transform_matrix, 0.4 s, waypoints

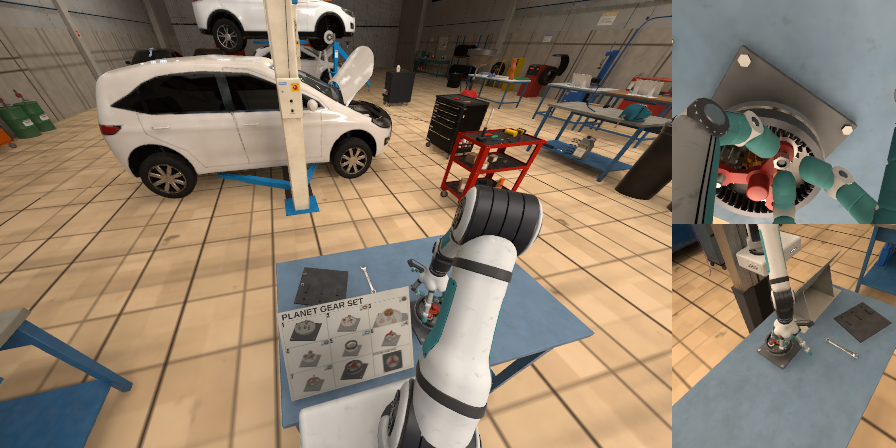R 450 -306 97, 0 0 -100, -32 -95 0, 23, tips 0 -19 132, 113 -36 129, 12 16 133, -11 16 133, -112 -36 129. Base. Camera 25 165 883, 76 -18 -63, -23 -97 0
matrix: 0.946 -0.325 0.000 0.450 -0.325 -0.946 -0.001 -0.306 0.000 0.001 -1.000 0.097; gripper: 0.023; thumb: 0.000 -0.019 0.132; index: 0.113 -0.036 0.129; middle: 0.012 0.016 0.133; ring: -0.011 0.016 0.133; little: -0.112 -0.036 0.129
base: 0.000 0.000 0.000

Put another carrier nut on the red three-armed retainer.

matrix: 0.994 0.109 -0.002 0.504 0.109 -0.994 -0.002 -0.270 -0.003 0.002 -1.000 0.099; index: 0.112 -0.036 0.129; middle: 0.011 0.015 0.133; little: -0.112 -0.037 0.130
